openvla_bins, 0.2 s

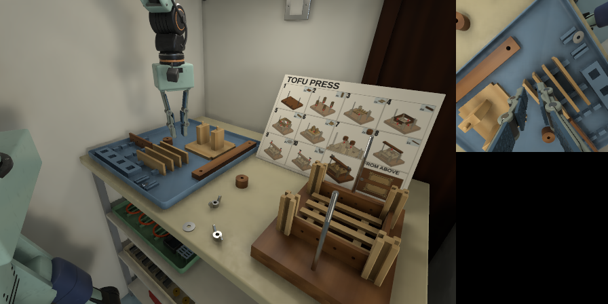R -146 -67 667, -1 89 45, -89 20 -41, 19. Base. Camera 382, 2 -89 -46

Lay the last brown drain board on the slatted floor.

98 118 148 129 109 119 35 128 128 128
